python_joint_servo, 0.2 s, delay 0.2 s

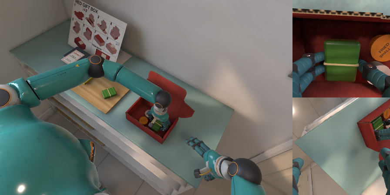R joints 106 112 -86 119 119 -63 -44, 422 -343 988, 20 36 -91, 34 85 41, 126, tips 0 -75 145, 12 74 147, -12 74 147. L joints 109 17 -83 72 88 -80 -7, 494 -103 846, 6 0 -100, -10 100 0, 49, tips 0 33 145, 12 -33 147, -12 -33 146. Torso joints 432. Base. Camera 129 -282 1645, 46 34 -82, 67 -74 7
right.servo_j([1.851, 1.957, -1.507, 2.069, 2.083, -1.095, -0.761])
right.gripper.move(0.126)
right.move_thumb(0.000, -0.075, 0.145)
right.move_index(0.012, 0.074, 0.147)
right.move_middle(-0.012, 0.074, 0.147)
left.servo_j([1.899, 0.305, -1.452, 1.255, 1.537, -1.397, -0.119])
left.gripper.move(0.049)
left.move_thumb(0.000, 0.033, 0.145)
left.move_index(0.012, -0.033, 0.147)
left.move_middle(-0.012, -0.033, 0.146)
torso.move(0.432)
base.move(0.000, 0.000, 0.000)

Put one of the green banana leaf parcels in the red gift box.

right.move_thumb(0.000, -0.075, 0.146)
left.servo_j([1.898, 0.306, -1.451, 1.256, 1.536, -1.397, -0.119])
left.gripper.move(0.051)
left.move_thumb(0.000, 0.035, 0.145)
left.move_index(0.012, -0.035, 0.147)
left.move_middle(-0.012, -0.035, 0.146)
